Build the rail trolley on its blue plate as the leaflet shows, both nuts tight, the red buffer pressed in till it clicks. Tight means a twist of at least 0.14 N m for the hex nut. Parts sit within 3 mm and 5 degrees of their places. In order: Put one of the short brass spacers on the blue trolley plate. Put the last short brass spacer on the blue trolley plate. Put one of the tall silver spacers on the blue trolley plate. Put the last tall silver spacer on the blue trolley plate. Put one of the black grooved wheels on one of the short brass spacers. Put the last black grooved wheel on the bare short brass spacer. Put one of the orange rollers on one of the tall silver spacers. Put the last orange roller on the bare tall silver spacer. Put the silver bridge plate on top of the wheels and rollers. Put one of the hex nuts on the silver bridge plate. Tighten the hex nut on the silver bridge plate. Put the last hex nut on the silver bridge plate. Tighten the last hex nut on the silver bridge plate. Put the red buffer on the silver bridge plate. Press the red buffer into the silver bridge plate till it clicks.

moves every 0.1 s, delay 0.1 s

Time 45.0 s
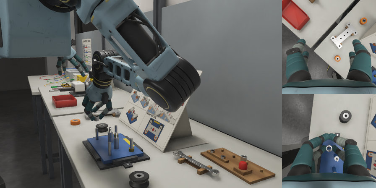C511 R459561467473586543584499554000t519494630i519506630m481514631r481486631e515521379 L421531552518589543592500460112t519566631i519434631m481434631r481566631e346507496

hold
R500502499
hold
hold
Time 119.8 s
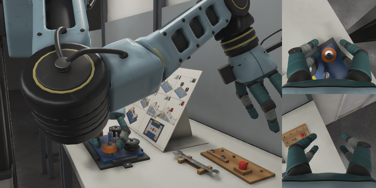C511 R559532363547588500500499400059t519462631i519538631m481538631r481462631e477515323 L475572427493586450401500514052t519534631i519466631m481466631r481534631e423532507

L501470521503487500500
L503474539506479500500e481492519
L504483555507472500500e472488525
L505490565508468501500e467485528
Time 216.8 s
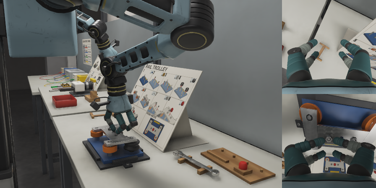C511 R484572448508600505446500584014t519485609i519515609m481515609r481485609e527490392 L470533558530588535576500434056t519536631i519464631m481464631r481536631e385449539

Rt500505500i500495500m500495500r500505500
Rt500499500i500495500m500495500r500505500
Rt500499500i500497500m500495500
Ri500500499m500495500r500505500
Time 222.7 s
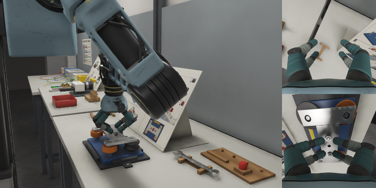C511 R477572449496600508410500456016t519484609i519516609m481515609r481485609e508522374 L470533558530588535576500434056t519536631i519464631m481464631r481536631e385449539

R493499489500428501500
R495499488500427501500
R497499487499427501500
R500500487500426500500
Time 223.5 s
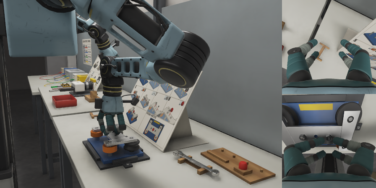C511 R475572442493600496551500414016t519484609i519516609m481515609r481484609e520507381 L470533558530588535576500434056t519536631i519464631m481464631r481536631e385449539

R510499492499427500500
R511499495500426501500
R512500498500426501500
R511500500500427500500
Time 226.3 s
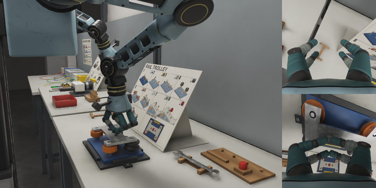C511 R483572448506600506434500575005t519490610i519511610m481507609r481493609e527476401 L470533558530588535576500434056t519536631i519464631m481464631r481536631e385449539

R501501496500519499500i500492495m500495496r500505496
R503501493500537500500
R504501490500554500500
R503500488500565500500
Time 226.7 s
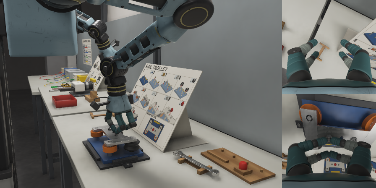C511 R484572447508600504454500589005t519490610i519510610m481506608r481494608e527477400 L470533558530589535576500434056t519536631i519464631m481464631r481536631e385449539

R501501487500571499500
R499501486500573499500
R496501486500573499500
R494501487500573500500
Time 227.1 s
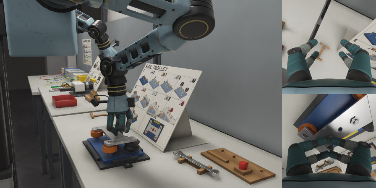C511 R484572443508600497531500595005t519490610i519511610m481506608r481494608e527484395 L470533558530588535576500434056t519536631i519464631m481464631r481536631e385449539

R492501489500573500500
R490501490500574500500
R488501492500574499500e493529483
R487501494500573499500
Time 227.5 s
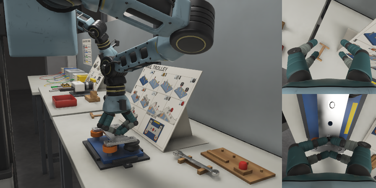C511 R482572440503600492591500541005t519490610i519510610m481506608r481494608e527492390 L470533558530589535576500434056t519536631i519464631m481464631r481536631e385449539

R487502497500573500500
R487502499500573500500
R488501503500573500500
R489501505499573500500
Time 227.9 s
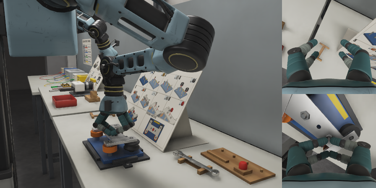C511 R478572440497600492591500460003t519490609i519510609m481506608r481494608e524501384 L470533558530588535576500434056t519536631i519464631m481464631r481536631e385448539

R490501507500573500500
R492501508500574501500
R495501509500574500500
R497501510500573500500
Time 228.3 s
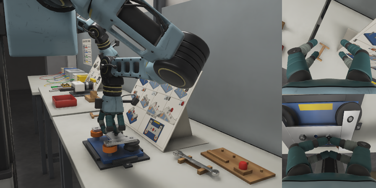C511 R475572443491600497531500405003t519490609i519510609m481506608r481494608e520509380 L470533558530589535576500434056t519536631i519464631m481464631r481536631e385448539

R500501510500573500500
R502501509501573500500
R504501508501574500500
R506501506500574500500
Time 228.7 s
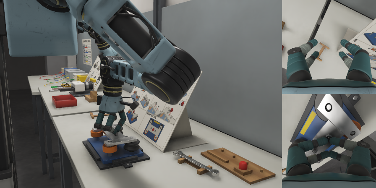C511 R475572447492600504451500413003t519490609i519509609m481506608r481494608e514516377 L470533558530589535576500434056t519536631i519464631m481464631r481536631e385448539

R508501504500574500500
R510501502500574500500e479518491
R511501499500574500500e488510494
R512501496500574499500e498502498
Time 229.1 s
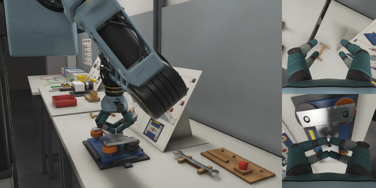C511 R478572450497600508402499478003t519490609i519509609m481506608r481494608e507523373 L470533558530589535576500434056t519536631i519464631m481464631r481536631e385448539

R511501494500573499500e499501498
R511501492500571499500e492506497
R509501492501565499500e485511495
R507501492501554499500
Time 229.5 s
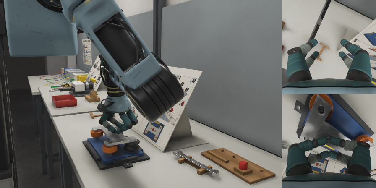C511 R482572449505600507418500557003t519490609i519509609m481506608r481494608e505524373 L470533558530589535576500434056t519536631i519464631m481464631r481536631e385449539

R504501493501535500500
R502501495500517500500
hold
hold
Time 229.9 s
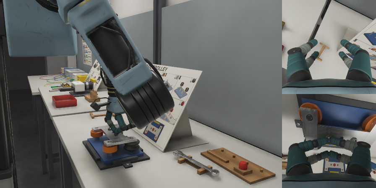C511 R484572448507600505446499584003t519490609i519510609m481506608r481494608e501527371 L470533558530588535576500434056t519536631i519464631m481464631r481536631e385449539

hold
R500500498500500500500
hold
hold
hold
R500500499500500500500
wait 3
Rt500504498i500494496m500497498r500503498
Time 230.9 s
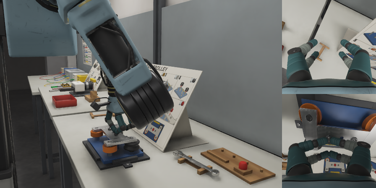C511 R484572448507600505447500585004t519490609i519510609m481507608r481493608e500527371 L470533558530588535576500434056t519536631i519464631m481464631r481536631e386449539

Rt500501499i500497498m500499499r500501499
Rt500499500i500501500m500501500r500499500
Rt500497500i500503500m500503500r500497500
Rt500495500i500505500m500505500r500495500
Rt500495500i500506500m500508500r500492500
R499499498t500496500m500507501r500493501
hold
R499499499500499500500
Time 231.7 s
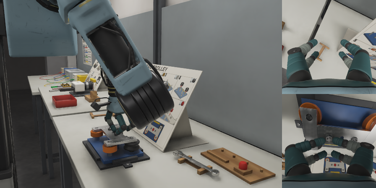C511 R484572448507600505447500585015t519484609i519516609m481514608r481486608e500527371 L470533558530589535576500434056t519536631i519464631m481464631r481536631e385449539

R497500500500486499500
R495501502500470499500
R493501504501451499500
R491500504501438500500
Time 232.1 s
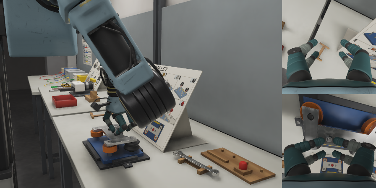C511 R483572448507600505436500577016t519484609i519516609m481515609r481484609e502526372 L470533558530588535576500434056t519536631i519464631m481464631r481536631e385449539

R490499503500431501500
R489500501500428501500
R489500499500427501500
R488500497500427500500
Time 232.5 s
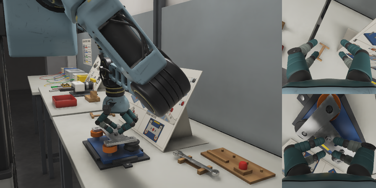C511 R480572450501600509401500514017t519484609i519516609m481515609r481484609e509521374 L470533558530588535576500434056t519536631i519464631m481464631r481536631e385449539

R489499494500427500500
R490499492500427500500
R491499490500426501500
R493499489500426501500
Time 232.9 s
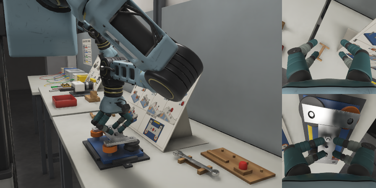C511 R476572448494600506431500428017t519484609i519516609m481515609r481484609e517512378 L470533558530588535576500434056t519536631i519464631m481464631r481536631e385449539

R496499488500426501500
R498499487500427500500
R501499487500427500500
R504499488500427500500
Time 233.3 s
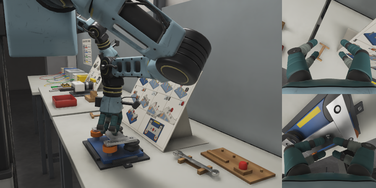C511 R474572444491600500498500400017t519484609i519516609m481515609r481484609e521506381 L470533558530588535576500434056t519536631i519464631m481464631r481536631e385449539

R506499489499427500500
R508499490499426500500
R510500492499426500500
R511500494500426500500
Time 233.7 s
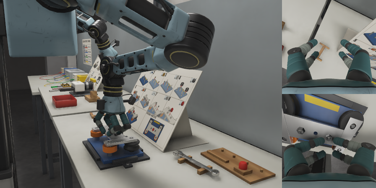C511 R476572441494600493573500432017t519484609i519516609m481515609r481484609e525498386 L470533558530588535576500434056t519536631i519464631m481464631r481536631e385449539

R512500496500427500500
R511500498500427500500
R511500500500427500500
R510500503500427500500
